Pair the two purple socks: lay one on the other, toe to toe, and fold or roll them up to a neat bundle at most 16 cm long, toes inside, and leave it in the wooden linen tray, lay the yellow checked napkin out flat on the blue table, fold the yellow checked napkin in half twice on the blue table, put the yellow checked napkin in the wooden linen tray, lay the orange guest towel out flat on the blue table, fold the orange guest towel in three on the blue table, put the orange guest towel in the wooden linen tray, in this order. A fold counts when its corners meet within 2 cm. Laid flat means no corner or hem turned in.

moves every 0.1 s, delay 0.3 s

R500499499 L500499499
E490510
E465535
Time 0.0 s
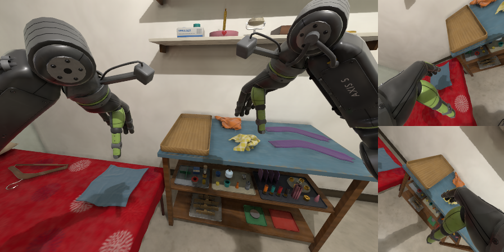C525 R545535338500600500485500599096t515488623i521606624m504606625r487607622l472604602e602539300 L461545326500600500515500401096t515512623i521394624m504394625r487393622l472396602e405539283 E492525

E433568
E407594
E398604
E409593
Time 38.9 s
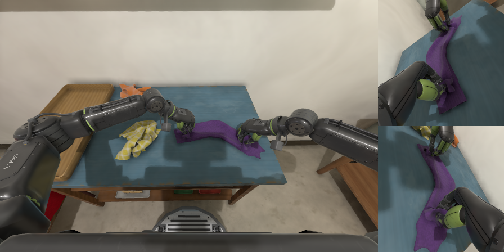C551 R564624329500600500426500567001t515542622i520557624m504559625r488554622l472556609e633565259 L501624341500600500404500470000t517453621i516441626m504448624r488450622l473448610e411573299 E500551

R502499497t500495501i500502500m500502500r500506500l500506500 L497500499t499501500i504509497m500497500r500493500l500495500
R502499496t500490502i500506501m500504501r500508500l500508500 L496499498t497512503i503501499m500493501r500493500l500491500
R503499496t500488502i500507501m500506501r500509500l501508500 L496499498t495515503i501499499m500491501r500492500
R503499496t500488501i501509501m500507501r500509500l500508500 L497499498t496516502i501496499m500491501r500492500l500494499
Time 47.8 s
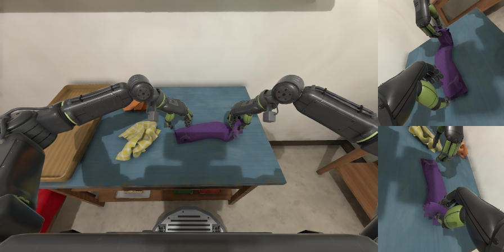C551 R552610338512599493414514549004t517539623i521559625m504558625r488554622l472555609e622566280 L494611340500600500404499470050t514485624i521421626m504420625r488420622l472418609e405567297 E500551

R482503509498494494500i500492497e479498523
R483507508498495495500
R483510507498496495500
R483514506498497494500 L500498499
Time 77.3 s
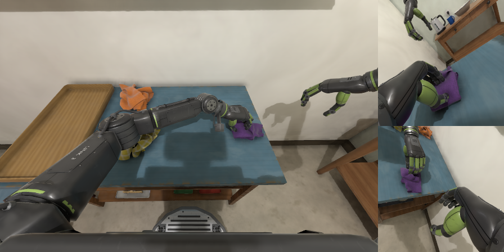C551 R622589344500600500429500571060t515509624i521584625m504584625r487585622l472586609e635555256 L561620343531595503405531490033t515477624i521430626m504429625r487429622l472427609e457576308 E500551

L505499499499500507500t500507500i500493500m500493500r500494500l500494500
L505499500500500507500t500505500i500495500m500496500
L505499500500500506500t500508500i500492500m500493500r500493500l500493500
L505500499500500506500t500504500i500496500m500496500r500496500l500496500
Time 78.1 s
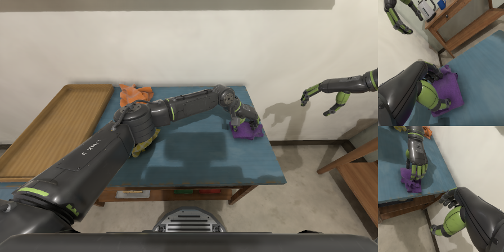C551 R622589344500600500429500571060t515509624i521584625m504584625r487585622l472586609e635555256 L565621344511599501401511490060t515491624i521416626m504416625r487415622l472413609e470569308 E500551

L505500500499500505500t500508500i500492500m500492500r500492500l500493497
L505499500500500504500
L504500499500500503500t500508500i500493500m500492500r500492500l500494497
L503500499500500502500i500495500r500495500
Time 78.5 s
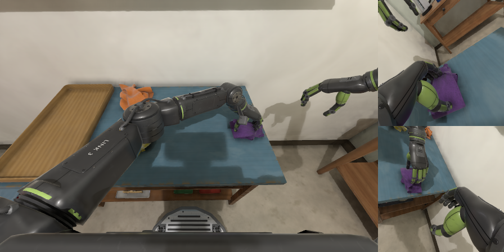C551 R622589344500600500429500571060t515509624i521584625m504584625r487585622l472586609e635555256 L567622344502600500401502490076t515499624i521407626m504407625r487407622l472406607e478566306 E500551

hold
Lt501504499i500496499m500495500r500495500l500497498
L498494499
L497489499501499500500t500505499i500494498m500494499r500494499l500495497
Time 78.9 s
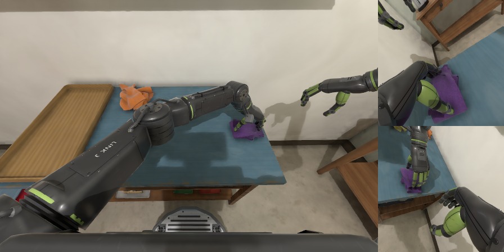C551 R621589344500600500429500571060t515509624i521584625m504584625r487585622l472586609e635555256 L569622344498600500401498490094t514508624i521399626m504399625r487399622l472400604e483565304 E500551

L497484498t500506497i500495497m500495498r500495498l500495497
L496482498500498499500i500495497m500495497r500495497l500495497
L495481499t500508496i500493496m500493496r500494496l500494496
L496481499500499499500t500502499i500495497m500497499r500498499l500498498
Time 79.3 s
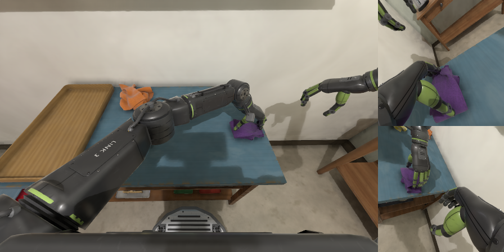C551 R621589344499600500429500571060t515509624i521584625m504584625r487585622l472586609e635555256 L569619344498600500401498489096t515513623i521394624m504393625r487393621l472395602e481564305 E500551

L496484499500499499500t500508496i500489493m500493496r500493495l500493495
L497488498i500493495e497491502
L498492499t499505496i500492494
Lt500502498i500496498
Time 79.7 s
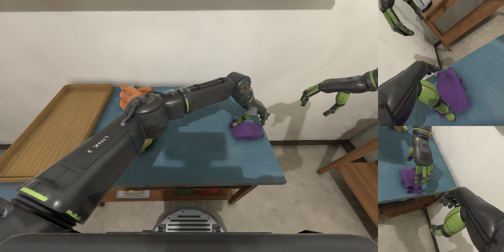C551 R621589344499600500429500571060t515509624i521584625m504584625r487585622l472586609e635555256 L568611344500600500401500487096t515520620i521389622m504386621r487386618l472389597e477561307 E500551

Li500498499
hold
L498500498
L498504498500500499500
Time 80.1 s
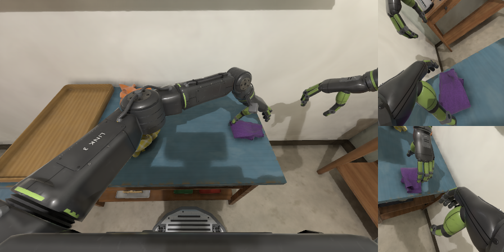C551 R622589344499600500429500571060t515509624i521584625m504584625r487585622l472586609e635555256 L567609344500600500401500486096t515524616i521382617m503382619r487382614l472385594e476559308 E500551

L498509498500501499500
L499513498501502499500
L499516498501503499500
L498517498500503498500
L498517498500502498500
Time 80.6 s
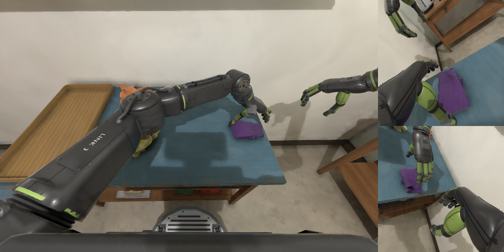C551 R622589344500600500429500571060t515509624i521584625m504584625r487585622l472586609e635555256 L567613344501600500401501488096t515524616i521382617m503382618r487382614l472385594e476561308 E500551

L499515499500502499500
L499513499500502499500
L499511498
L498509499
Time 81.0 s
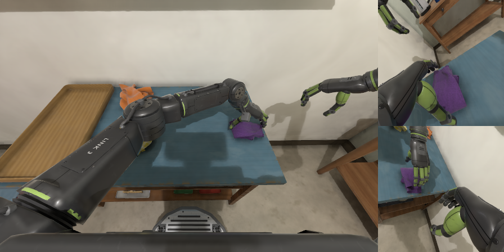C551 R622589344500600500429500571060t515509624i521584625m504584625r487585622l472586609e635555256 L567620344503600500400503491096t515524616i521382617m503382618r487382614l472385594e476567306 E500551

L499508499
L499507499
L499505498
L499503499t500498501i500504502m501504502r500503503l500503503
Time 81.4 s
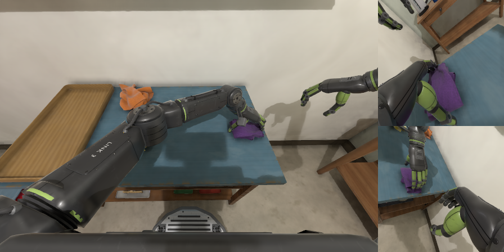C551 R622589344500600500429500571060t515509624i521584625m504584625r487585622l472586609e635555256 L567625344503600500400503492096t515524616i521382617m503382618r487382614l472385594e477570305 E500551

L499500499t500496502i500502501m501501500r501506505l500506505
L499498498t500494502i500503501m500502500
L498497498t500496502i500504503m500505503r500505503l500504503
L498496499500501501500t500494504i500509505m500510506r500506503l500506504
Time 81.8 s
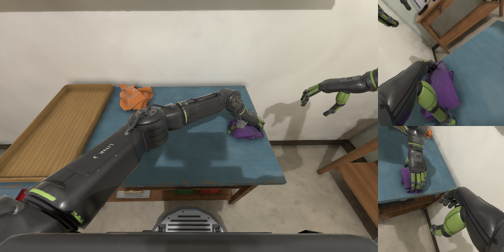C551 R622589344500600500429500571060t515509624i521584625m504584625r487585622l472586609e635555256 L567628344504600500400504492096t515524617i521384618m504383619r487383615l472386595e478571305 E500551

L498495499t500498502i500502502m500499500r500502501l500501500
L498496498t500496501i500501500m500500499r500502501l500501501
L497497499t500497501i500504502m500505502r500505501l500503502
Lt500491504i500510504m500511505r500511502l500508505
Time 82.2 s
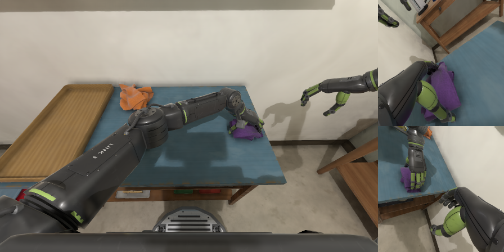C551 R622589344500600500429500571060t515509624i521584625m504584625r487585622l472586609e635555256 L567627343503600500400503493096t515517620i521390622m504389623r487390620l472393601e478570305 E500551

L498498499i500510504m500510504l500504503
L497499499t500491502i500509501m500510501r500507501l500506503
Lt500491501i500506500m500505500r500505500l500503502
L497499499t500490500i500505500m500510500r500504500l500505502
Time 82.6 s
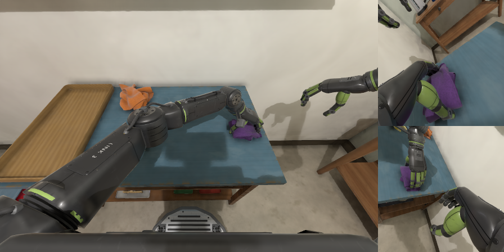C551 R621589344500600500429500571060t515509624i521584625m504584625r487585622l472586609e635555256 L567626343503600500400503493096t515512623i521396624m504394625r487397621l472398604e477570305 E500551

Lt500495500i500506500m500506500r500504500l500505502
L497499499t500496500i500506500m500510500r500510500l500508503
Lt500495500i500505500m500505500r500505500
L498499499500500501500t500489500i500506500m500510500r500509500l500507501
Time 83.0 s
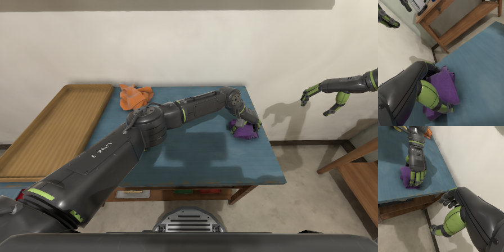C551 R622589344500600500429500571060t515509624i521584625m504584625r487585622l472586609e635555256 L566626343503600500400503493079t515500624i521406625m504405625r488404622l472405607e476570306 E500551

L498499499t500495500i500506500m500505500r500505500
L497498499t500492500i500511500m500510500r500510500l500505500
Lt500496500i500506500m500505500r500505500l500505500
Lt500491500i500505500m500510500r500505500l500505500
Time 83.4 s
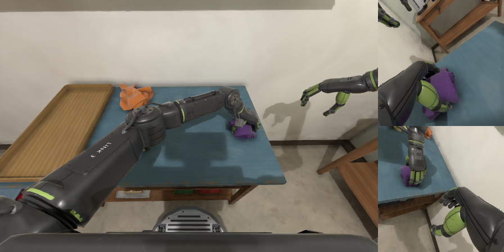C551 R622589344500600500429500571060t515509624i521584625m504584625r487585622l472586609e635555256 L565626343502600500400502493063t515492625i521413625m504414625r488414622l472414609e476570306 E500551

L498499498t500491500i500505500m500505500r500505500l500505500
Lt500491500i500511500m500510500r500511500l500510500
L498499499t500490500i500511500m500505500r500511500l500505500
Lt500496500i500505500m500505500r500505500l501505500
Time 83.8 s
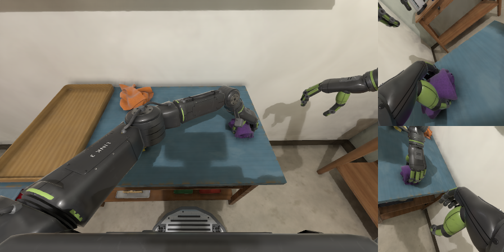C551 R622589344500600500429500571060t515509624i521584625m504584625r487585622l472586609e635555256 L565626344502600500400502493050t515486625i521420625m504422625r488420622l472420609e475570306 E500551

Lt499489500i500510500m500511500r500508500l501505500
Lt499489499i500505500r500506500
Lt500494500i500506500m500505500r500506500l500505500
Li500506500m500506500r500506500l500505500
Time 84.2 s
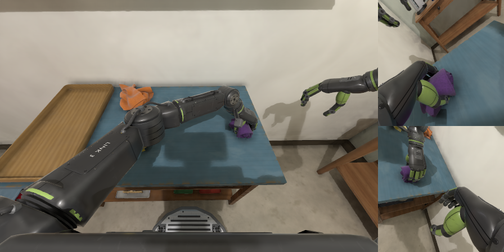C551 R622589344500600500429500571060t515509624i521584625m504584625r487585622l472586609e635555256 L564626344502600500400502493032t515478625i521431626m504430625r487430622l473428609e475570306 E500551

Lr500506500l500505500
Lt499498499i500507499m500506499r500507499l500505500
Li500508499m500507499r500507499l500505500
Li500508499r500507499l500505500
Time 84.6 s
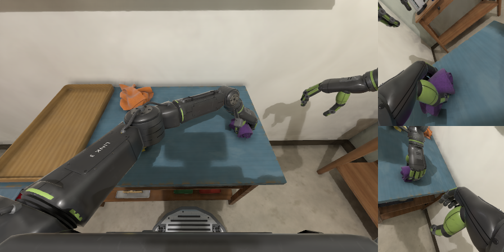C551 R622589344500600500429500571060t515509624i521584625m504584625r487585622l472586609e635555256 L564626344502600500400502493023t516475625i521436626m504437626r487437622l473434609e475570306 E500551

Lm500506499r500506500l500505500
Li500507499m500506499r500506500l500505500
Li500507499m500506499r501506500l500506500
Li500502499m500506499r501507499l500506500
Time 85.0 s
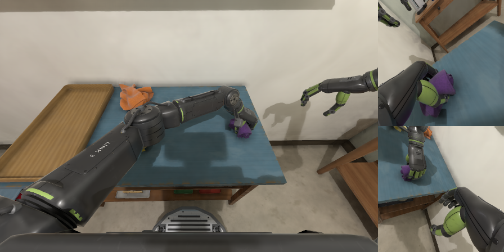C551 R622589344500600500429500571060t515509624i521584625m504584625r487585622l472586609e635555256 L564626344502600500400502493020t516477625i521442626m504442626r487444622l472440609e475570306 E500551

Lm500506499l500506500
Lm500506499l501505500
Lt499492499i500503499m500502499r500502499l501502500
Lt500486497i499506498m501503498r500502499
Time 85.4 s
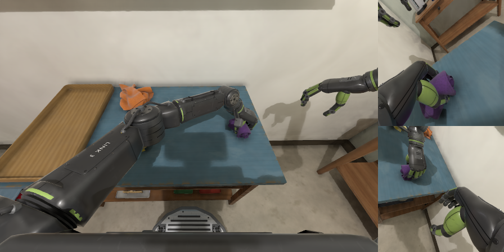C551 R622589344500600500429500571060t515509624i521584625m504584625r487585622l472586609e635555256 L564626344502600500400502493019t516479625i521444626m504446626r487449623l472447610e475570306 E500551

Lt500480496i499509498m501504498
Lt500478495i499510497m501505498l500501500
hold
Lt500480495m500506497r501503499
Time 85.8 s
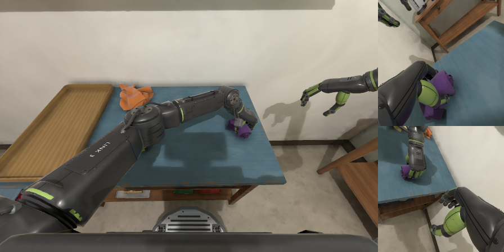C551 R622589344500600500429500571060t515509624i521584625m504584625r487585622l472586609e635555256 L564626344502600500400502493015t517476625i521445626m504447626r487450622l473450610e475570306 E500551

hold
L499498499
L498494498500499500500
L497490498500499501500
L497488499500499501500i499509497
L497486498e498489503
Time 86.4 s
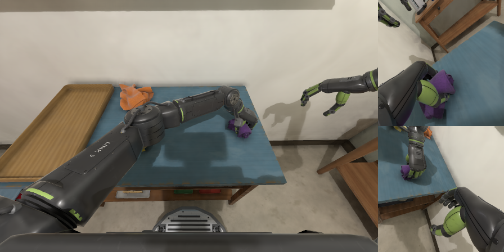C551 R622589344499600500429500571060t515509624i521584625m504584625r487585622l472586609e635555256 L564625343502600500400502493014t517475625i521445626m503447626r487450623l472451610e474569306 E500551

L496485498500499501500
L494484498500498501500
L489485498500497500500
L482484499500496500500
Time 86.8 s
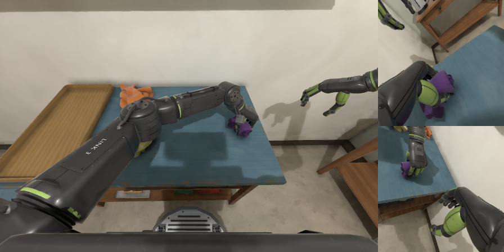C551 R622590344499600500429500571060t515509624i521584625m504584625r487585622l472586609e635555256 L563620343500600500400500491014t517475625i521445626m503447626r487450623l472451610e472566308 E500551

L475484498500496500500
L470483498500496500500
L468485497500496500500
L469486497500496500500e469490504
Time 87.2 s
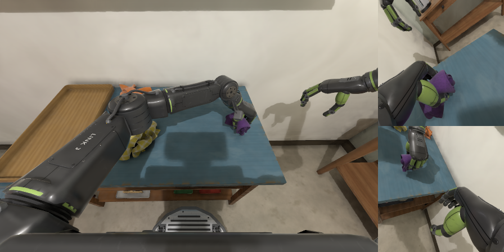C551 R621590344499600500429500571060t515509624i521584625m504584625r487585622l472586609e635555256 L555613342500600500401500486014t516475625i520445626m503447626r487450623l472451610e463562311 E500551

L474488498500496500500
L481491498499497500500
L490495498
L497498499500499501500
